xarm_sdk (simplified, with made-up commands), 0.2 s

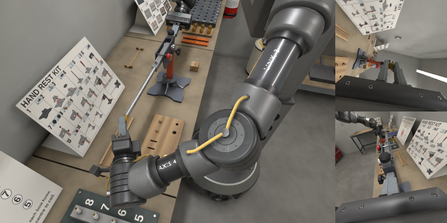R 383 -53 264, 22 88 -42, 97 -24 0, 0. L 496 407 251, 27 -96 3, 1 3 100, 16. Base. Camera 329 781 771, 5 -64 -77, -100 -9 1
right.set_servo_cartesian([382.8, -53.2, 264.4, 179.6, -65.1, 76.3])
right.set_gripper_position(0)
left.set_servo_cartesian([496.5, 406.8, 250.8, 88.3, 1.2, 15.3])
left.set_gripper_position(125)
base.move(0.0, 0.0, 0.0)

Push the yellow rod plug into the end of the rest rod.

right.set_servo_cartesian([382.7, -53.7, 264.4, 179.6, -65.1, 76.2])
right.set_gripper_position(1)
left.set_servo_cartesian([495.8, 404.8, 251.6, 88.2, 1.2, 15.3])
left.set_gripper_position(52)
base.move(0.2, 0.0, 0.0)
